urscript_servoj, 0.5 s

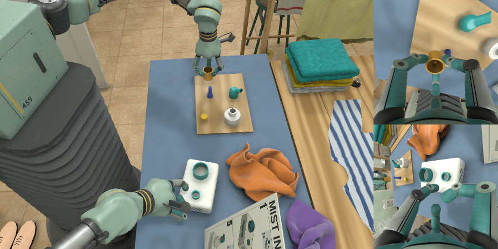R joints 89 44 -116 114 -135 24 28, 518 -70 908, 37 64 -67, -33 -58 -74, 9, tips 0 0 147, 16 9 108, -16 9 108. L joints 73 66 -79 101 -131 105 -19, 462 411 902, 1 0 -100, 94 -34 1, 33, tips 0 23 146, 22 -13 146, -22 -13 146. Torso joints 380. Base. Camera 663 -376 1636, -22 57 -79, 95 29 -6
servoj([1.5538, 0.7751, -2.0244, 1.9847, -2.3619, 0.4150, 0.4838]) # right
rq_move(238) # right
set_thumb([0.000, 0.000, 0.147]) # right
set_index([0.016, 0.009, 0.108]) # right
set_middle([-0.016, 0.009, 0.108]) # right
servoj([1.2765, 1.1551, -1.3749, 1.7557, -2.2881, 1.8288, -0.3311]) # left
rq_move(196) # left
set_thumb([0.000, 0.023, 0.146]) # left
set_index([0.022, -0.013, 0.146]) # left
set_middle([-0.022, -0.013, 0.146]) # left
set_torso([0.380])
set_base([0.000, 0.000, 0.0000])

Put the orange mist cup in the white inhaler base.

rq_move(237) # right
set_index([0.017, 0.010, 0.108]) # right
set_middle([-0.017, 0.010, 0.108]) # right
servoj([1.3903, 0.9912, -1.3767, 1.8209, -2.3292, 2.0018, -0.1948]) # left
rq_move(223) # left
set_thumb([0.000, 0.007, 0.140]) # left
set_index([0.004, -0.002, 0.137]) # left
set_middle([-0.003, -0.002, 0.137]) # left
set_base([0.000, 0.000, -0.0003])
